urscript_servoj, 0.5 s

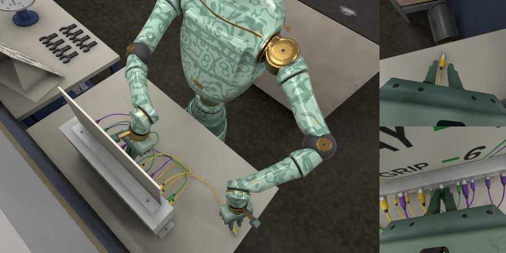R joints 70 -8 -66 58 66 -103 88, 588 63 175, 42 1 -91, 3 -100 1, 13. L joints 63 65 -86 89 73 -81 124, 464 500 51, 18 38 -91, 90 -44 -1, 25. Torso joints 424. Base. Camera 716 385 982, -41 -28 -87, -69 72 9
servoj([1.2268, -0.1476, -1.1456, 1.0041, 1.1576, -1.7903, 1.5319]) # right
rq_move(226) # right
servoj([1.0976, 1.1302, -1.5072, 1.5496, 1.2786, -1.4154, 2.1641]) # left
rq_move(198) # left
set_torso([0.424])
set_base([0.000, 0.000, 0.0000])

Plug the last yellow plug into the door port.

servoj([1.2277, -0.1268, -1.1244, 1.1060, 1.2102, -1.9061, 1.6156]) # right
rq_move(198) # right
servoj([1.0587, 1.0811, -1.5125, 1.4553, 1.2347, -1.3550, 2.1503]) # left
set_base([0.000, 0.000, -0.0002])
